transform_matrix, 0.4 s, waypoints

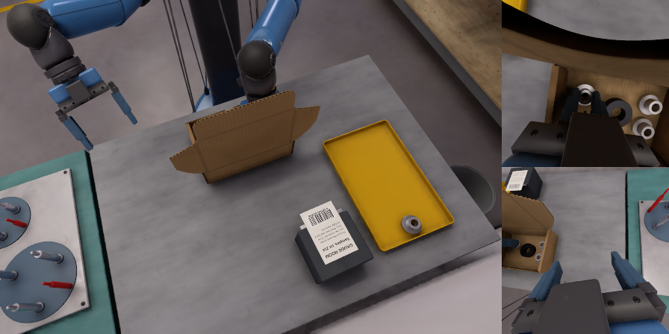R 436 -276 171, 59 27 -76, 42 -91 0, 94. L 448 67 31, 31 5 -95, 18 -98 0, 26. Base. Camera 829 -23 724, -41 4 -91, 19 98 -4
right matrix: 0.693 0.421 0.585 0.436 0.320 -0.907 0.275 -0.276 0.647 -0.003 -0.763 0.171; gripper: 0.094
left matrix: 0.935 0.175 0.310 0.448 0.167 -0.985 0.053 0.067 0.314 0.002 -0.949 0.031; gripper: 0.026
base: 0.000 0.000 0.000

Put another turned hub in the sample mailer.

right matrix: 0.693 0.421 0.585 0.437 0.319 -0.907 0.275 -0.276 0.646 -0.004 -0.763 0.171
left matrix: 0.934 0.178 0.310 0.447 0.169 -0.984 0.056 0.067 0.315 0.000 -0.949 0.029; gripper: 0.038
